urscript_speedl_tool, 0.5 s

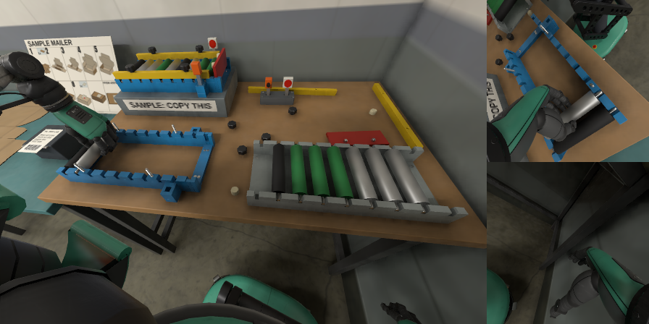R 327 648 -59, 0 100 0, 40 0 92, 96, tips 15 -12 123, 21 106 124, 4 106 125, -13 107 122, -28 104 102. L -464 344 361, -45 88 11, -87 -47 15, 25, tips 15 -31 124, 21 -71 125, 4 -71 125, -13 -70 122, -28 -69 109. Base. Head 24 42. Camera 1251, -5 77 63, 100 7 0

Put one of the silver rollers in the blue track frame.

speedl(in_tool([0.000, 0.000, 0.000, 0.00, 0.00, 0.00]), a=5) # right
rq_move(0) # right
set_thumb([0.000, 0.000, 0.000]) # right
set_index([0.000, 0.000, 0.000]) # right
set_middle([0.000, 0.000, 0.000]) # right
set_ring([0.000, 0.000, 0.000]) # right
set_little([0.000, 0.000, 0.000]) # right
speedl(in_tool([-0.001, -0.011, 0.016, 0.00, 0.00, 0.00]), a=5) # left
rq_move(227) # left
set_thumb([0.000, 0.006, 0.003]) # left
set_index([0.001, -0.003, 0.001]) # left
set_middle([0.000, 0.000, 0.000]) # left
set_ring([0.000, 0.000, 0.000]) # left
set_little([0.000, 0.000, 0.000]) # left
set_base([0.000, 0.000, 0.000])
set_head([0.00, 0.00])
